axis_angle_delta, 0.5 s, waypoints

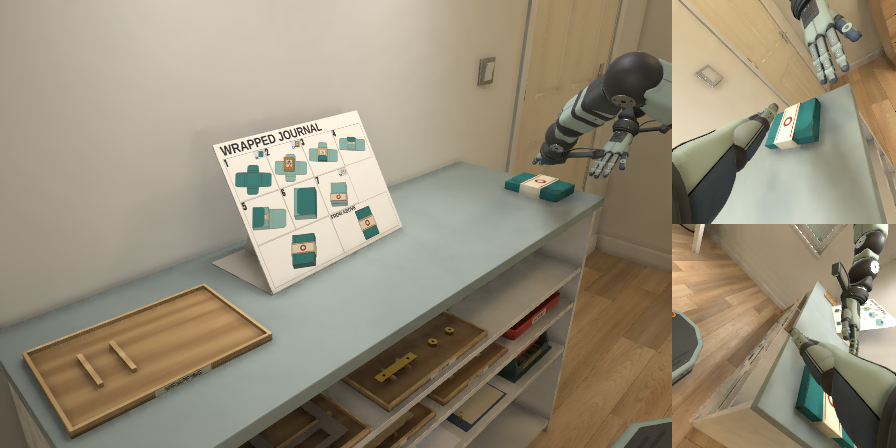R 465 -120 929, -8 0 -100, 5 100 0, 25, tips 47 87 63, 23 121 81, 3 129 85, -14 121 84. L 537 93 938, 3 -21 -98, -66 73 -17, 24, tips 47 -87 62, 22 -120 81, 4 -127 88, -15 -122 82. Base. Camera -64 1372 1397, 68 -61 -40, -67 -75 0

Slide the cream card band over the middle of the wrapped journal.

right position: -1.2 -0.8 3.4; rotation: -0.46 0.89 0.03 0.1; gripper: 2.5; thumb: 0.0 0.0 0.0; index: 0.0 0.1 -0.1; middle: 0.0 0.0 0.0; ring: 0.0 0.2 -0.3
left position: -0.9 3.5 2.7; gripper: 2.4; thumb: 0.0 0.0 0.0; index: 0.0 -0.1 0.0; middle: 0.0 -0.2 -0.3; ring: 0.0 0.0 0.0
base: 0.0 0.0 0.0
